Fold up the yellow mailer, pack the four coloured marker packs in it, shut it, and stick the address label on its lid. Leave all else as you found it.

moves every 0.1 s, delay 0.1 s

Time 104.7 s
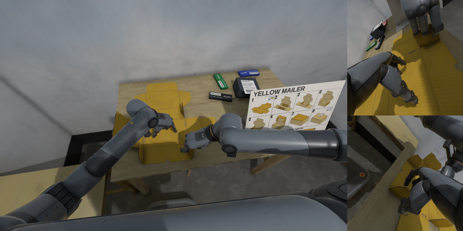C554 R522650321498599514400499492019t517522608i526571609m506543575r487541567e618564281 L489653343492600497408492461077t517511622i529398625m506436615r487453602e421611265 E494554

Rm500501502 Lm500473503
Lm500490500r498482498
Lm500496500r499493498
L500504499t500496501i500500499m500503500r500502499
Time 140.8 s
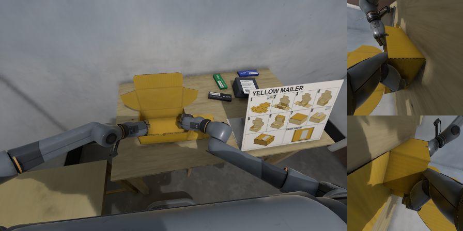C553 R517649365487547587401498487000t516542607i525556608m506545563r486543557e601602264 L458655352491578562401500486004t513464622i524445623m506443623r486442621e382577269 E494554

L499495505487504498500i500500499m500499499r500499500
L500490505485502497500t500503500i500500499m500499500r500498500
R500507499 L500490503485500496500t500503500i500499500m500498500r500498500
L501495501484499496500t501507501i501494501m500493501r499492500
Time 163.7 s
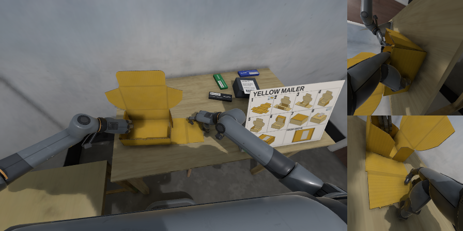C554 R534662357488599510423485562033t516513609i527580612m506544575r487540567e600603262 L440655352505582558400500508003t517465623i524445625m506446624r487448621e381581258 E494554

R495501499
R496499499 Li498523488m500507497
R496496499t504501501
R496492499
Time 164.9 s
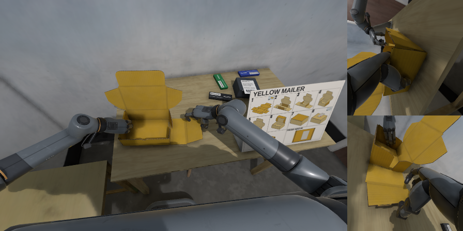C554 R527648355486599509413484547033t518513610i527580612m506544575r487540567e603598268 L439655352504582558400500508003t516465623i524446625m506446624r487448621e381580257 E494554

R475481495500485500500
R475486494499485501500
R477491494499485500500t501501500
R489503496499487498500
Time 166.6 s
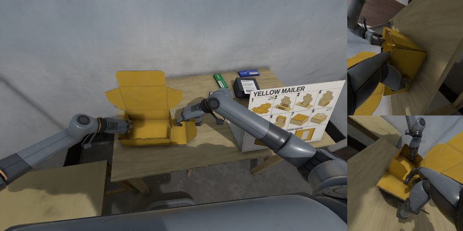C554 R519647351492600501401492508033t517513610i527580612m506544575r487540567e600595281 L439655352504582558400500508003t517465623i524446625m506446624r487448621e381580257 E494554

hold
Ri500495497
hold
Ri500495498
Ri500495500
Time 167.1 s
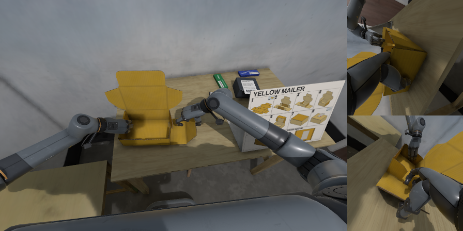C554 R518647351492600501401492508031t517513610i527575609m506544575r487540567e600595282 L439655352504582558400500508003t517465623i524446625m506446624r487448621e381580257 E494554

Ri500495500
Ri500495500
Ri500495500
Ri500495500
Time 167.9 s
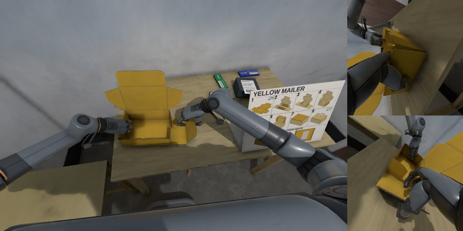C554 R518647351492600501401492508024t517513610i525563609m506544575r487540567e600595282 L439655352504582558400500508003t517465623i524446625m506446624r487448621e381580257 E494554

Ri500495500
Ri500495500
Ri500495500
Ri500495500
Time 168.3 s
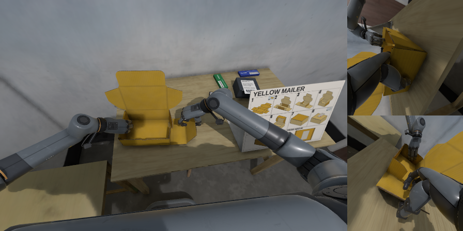C554 R518647351492600501401492508021t517513610i525557609m506544575r487540567e600595282 L439655352504582558400500508003t517465623i524446625m506446624r487448621e381580257 E494554

Ri500495500
Rt500501500i500500499
Rt501507499i500496497m500499499r500500499
Rt501516497i499490492m500500497r500500497
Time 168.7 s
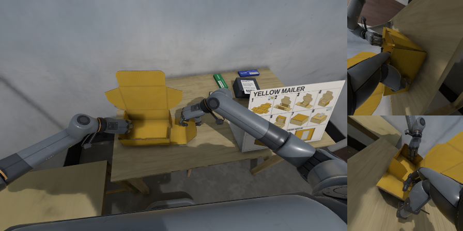C554 R518647351492600501401492508018t517514610i524553608m506544574r487540567e600595282 L439655352504582558400500508003t517465623i524446625m506446624r487448621e381580257 E494554

Rt502523494i499484488m500500497
Rt501520494i499487490m500500497r500500497 Li498523488m500505498r501508495
Rt501517493i499488494m500500497r500500497
Rt502520490i499487494m500500497r500500497
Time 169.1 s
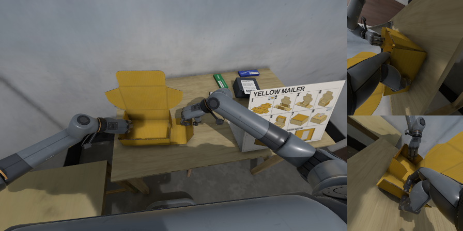C554 R518647351492600501401492508000t518528608i524543602m506544570r487541563e600595282 L439655352504582558400500508003t517465623i524446625m506446624r487448620e381580257 E494554

R497494499t502521489i499487493m500500497r500500497
R491482496500501500500t503522487i499486490m500500497r500500497
R487474495500502499500i499486488m500500497 Lr500507496
R484471497m500500497r500501498
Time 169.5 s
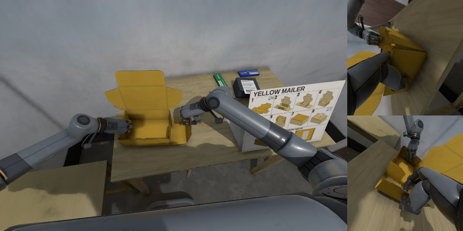C554 R515641350493600501401493511000t518529610i524543604m506544566r487541559e600594282 L439655352505582558400500508003t517465623i524446625m506446624r487448620e381580257 E494554

R481473500
R476477500m500500498r500501498
R472482500
R469486500
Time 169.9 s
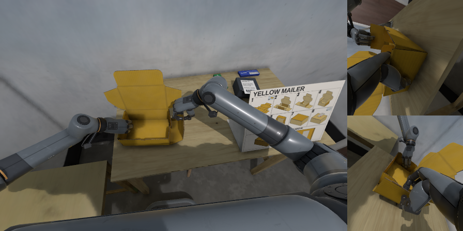C554 R506631350493600501401493511000t518529610i524543605m506545564r487542557e596593288 L439655352505582558400500508003t517466623i524446624m506446624r487448620e381581257 E494554

R475491500
R488496500i499485485r500501500
R497500500
Lr500506497
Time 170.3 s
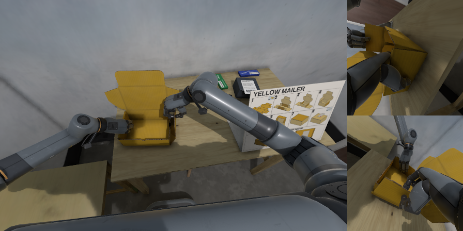C554 R500628350494600501401494511000t518529610i524543605m506545564r486542557e593594291 L439655352505582558400500508003t517465623i524446624m506446624r487448620e381580257 E494554

hold
Rt501512494i499492493
Rt501500500i500499500
Rt500499500i500501500
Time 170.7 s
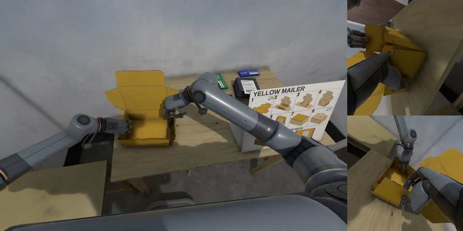C554 R500628350493600501401493511000t518529610i524543605m506545564r486543557e593594291 L439655352505582558400500508003t517465623i524446625m506446624r487447620e381580257 E494554

Rt500498500i500501501
Rt500498499i500502500
Rt500497499i500502500
Rt500495498i501515501m500499504r500499504
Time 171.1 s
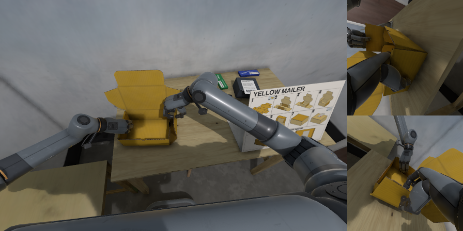C554 R500628350493600501401493510004t518525610i524546606m506545564r486543557e593594291 L439655352505582558400500508003t517465623i524446625m506446624r487448620e381581257 E494554

Rt500491497i502520502m500500506r500499505
Rt500486497i502523502m500500506r500499505
Rt500482504i502519501m500500506r500499505
Rt500485506i501512501m500500505r500499505
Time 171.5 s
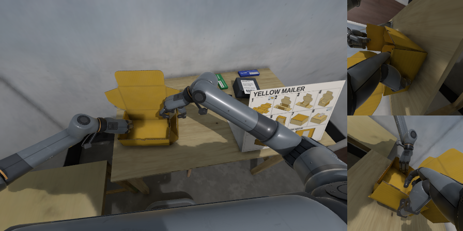C554 R500628350493600501401493510030t518511609i526571608m506544571r487541563e593594291 L439655352505582558400500508003t517465623i524446625m506446624r487447620e381581257 E494554

Rt500489505m500500504
R506493500t500496503
R518480499t500500502i500501500 L500503500
R521478499500501500500t500503501
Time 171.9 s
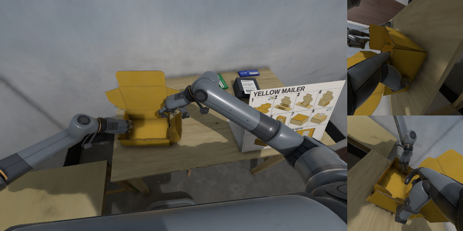C554 R503624349493600501401493510043t517501615i527577609m506544575r487541566e596592290 L440655352505582558400500508003t517465623i524446625m506446624r487447620e381580257 E494554

R512488499t500507500
Rt500508497
Rt500508495
Rt500506495
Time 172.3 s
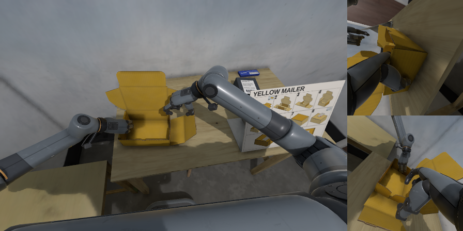C554 R506621349493600501401493511034t517510612i527577609m506544575r487541566e598591289 L440655352505582558400500508003t517465623i524446625m506446624r487447620e381580257 E494554

R506503501499504502500t499500502i500505506
R517507502498511504500
R525511501497516505500t500498503
R528512500497517505500
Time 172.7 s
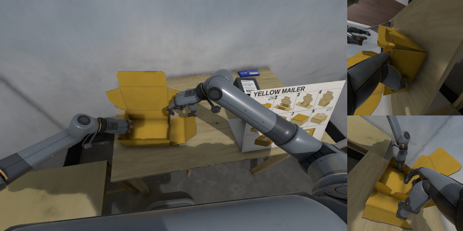C554 R512624349488599500404489525037t517510614i527582615m506544575r487541566e602592282 L440655352505582558400500508003t517465623i524446625m506446624r487447620e381580257 E494554

R528513499497517505500
R528513499497518506500e511506464
R527513500497518506500
R527513500496517505500
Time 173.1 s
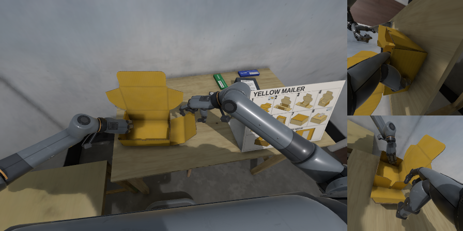C554 R524629348479598500415482550036t517510614i527582615m506544575r487541566e607594267 L440655352505582558400500508003t517465623i524446625m506446624r487447620e381581257 E494554

R527512500496517505500 Li498524487r500506497
R527512500497518505500
R525513499497518505500
R521513500497517505500
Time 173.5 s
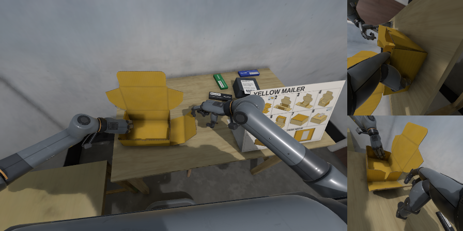C554 R535634348471596501433479572036t517510614i527582615m506544575r487541566e609596253 L440655352505582558400500508003t517465623i524446624m506446624r487447620e381581257 E494554

R517512500497517505500
R513512499497518505500
R508512500497518505500
R504512500497517505500
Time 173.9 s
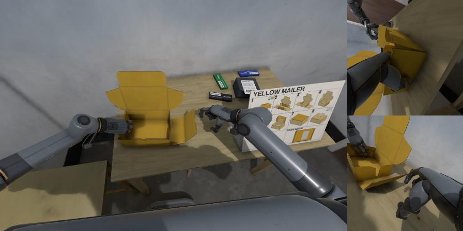C554 R541639348464593505456478587036t517510614i527582615m506544575r487541566e604600243 L440655352505582558400500508003t517465623i524446624m506446624r487447620e381581257 E494554

R500512500497517505500
R496512499497518506500
R494513499497518506500
R492513499497518505500
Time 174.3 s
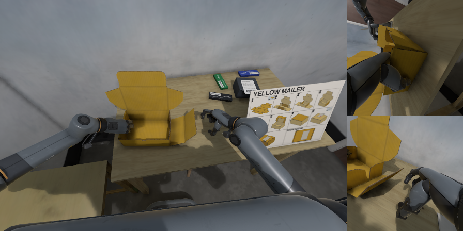C554 R540644347459590510479480596036t517510614i527582615m506544575r487541566e596606236 L440655352505582558400500508003t517465623i524446624m506446624r487447620e381581257 E494554

R491512500497518505500
R491512499497517505500
R493509499497513504500
R496505500
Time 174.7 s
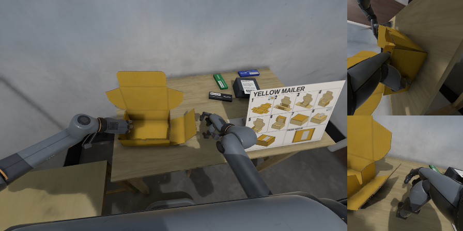C554 R537649347455587518508484598036t517510614i527582615m506544575r487541566e574614227 L440655352505582558400500508003t517465623i524446624m506446624r487447620e381581257 E494554

R499502501500502500500
hold
R500500500
hold
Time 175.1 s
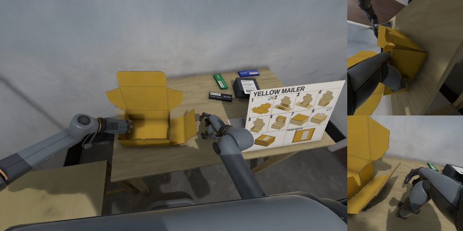C554 R536649347455587518509484598036t517510614i527582615m506544575r487541566e572615227 L440655352505582558400500508003t517465623i524446624m506446624r487447620e381581257 E494554

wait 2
Rt500498502i500503503m500500504r500499501 Lt507466484m500506497r500505498
Rt500492507i501511508m500501520r500498514
Rt500484509i501518509m500529543r500513541
Rt500481505i502518504m500555543r497544552
Rt500487501m500553526r495561538
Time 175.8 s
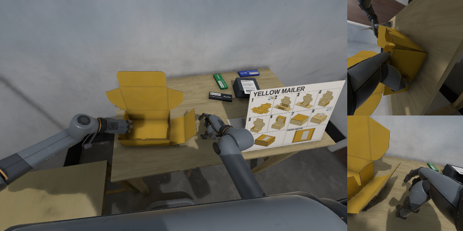C554 R536649347455587518509484598064t517498622i528599624m506557610r487543597e572615227 L440655352505582558400500508003t517465623i524446624m506446624r487447620e381581257 E494554

Ri500505499m500536506r496548514
Rt500497500i500502500m500516500r498525500
Rr499513498
hold
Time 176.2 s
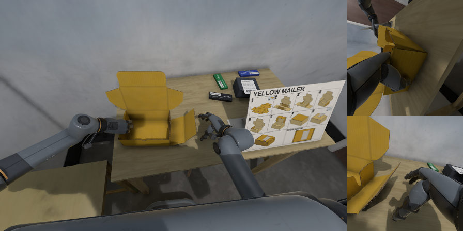C554 R536649347455587518509484598096t517488622i529607623m506604625r483600623e572615227 L440655352505582558400500508003t517465623i524446624m506446624r487447620e381581257 E494554

hold
R482515499t500509502i500497501m500497500r500498499e490503501
R464527498t500515502i499491502m500492500r501491500e487505503
R454518498502501500500t500516501i499489501m500489500r501489500e488504504
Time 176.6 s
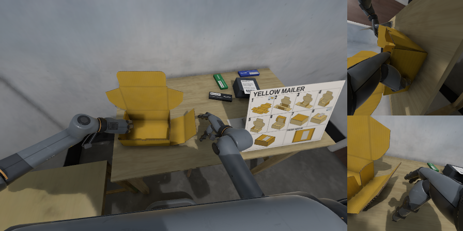C554 R531653347455587518509484598096t517492623i529604624m506605625r482605621e569616227 L439655352504582558400500508003t517466623i524446624m506446624r487447620e381581257 E494554

R455499499505502500500t500511500i499488500m500489500r501488500e488503502
R464482498510502500500t500509500i499490500m500489500r501489500e490500496
R474473497515500500500i499490500m500489500r501489500e496498490
R479476498517494500500t500510499i500496500m500499499r500495500e505498495
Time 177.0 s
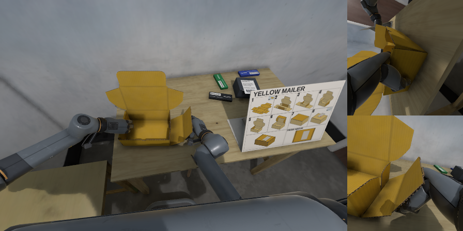C554 R515651346456585529512474596065t517508624i527589625m506590625r484590621e566616226 L440655352505582558400500508003t517465623i524446624m506446624r487447620e381580257 E494554

R480482500516489498500t501524497i499489500m500496499r500497500e512499503
R483489501513486497500t502534493i499483499m500492499r500498500e521499512
R485492501510484497500t500492500i500499499m500496500e529498519
R487494500508483496500t499480502
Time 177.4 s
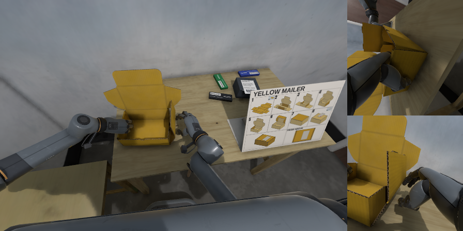C554 R507644347454580539498455589035t518530621i526578625m506585624r484585621e571615228 L440655352505582558400500508003t517466623i524446624m506446624r487448620e381580257 E494554

R488494501508483496500i501511500
R488496501507483496500i501508500
R489497500506482495500
R488499499506482495500
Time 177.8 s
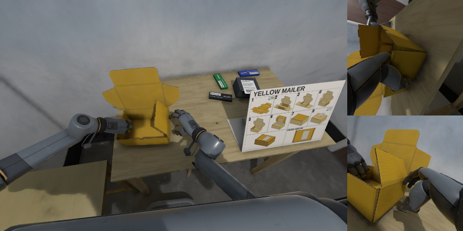C554 R502641347449578536470445578056t517511623i527583624m506584624r484584621e589611244 L439655352504582558400500508004t518467624i524447624m506447624r487449619e381580257 E494554

R486501500505482495500 Lt505464483m500503499r500502499
R485502500504481494500i501506501
R484502499504480493500i501510501 Lt505461481i498519491m500507496r500501500
R485503498504480493500i501516502
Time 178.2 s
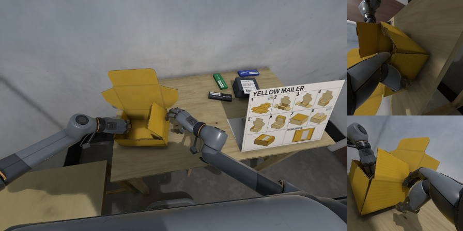C554 R499640347447579531451442565052t517510623i526574623m506584624r484584621e598605256 L437655352504582558400499508004t517468624i524448623m506448623r487449619e381580257 E494554

R485503496503480494500i502522502
R484504496502480494500i502527502 L509503499500500500500
R483504495502480493500i503531501m500503501
R482504495502480493500i503535500m500505502
